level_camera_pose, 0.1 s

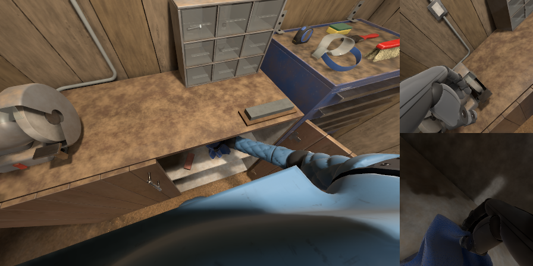R 90 757 443, -9 98 19, -42 -20 88, 6, tips 14 36 123, 24 58 124, 6 60 125, -13 53 121. L -411 149 79, 1 100 -7, 16 -7 -98, 34, tips 16 -22 123, 26 -72 125, 6 -72 124, -15 -73 121. Camera 1284, 0 84 54, 100 0 0
R523689361491598519458480588006t500500500i500500500m500500500r500500500 L397537270501600493516493402034t500500500i500500500m500500500r500500500

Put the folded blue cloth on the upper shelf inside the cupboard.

R521693365492598518458480589000t504510497i500495498m500495498 Li501500500
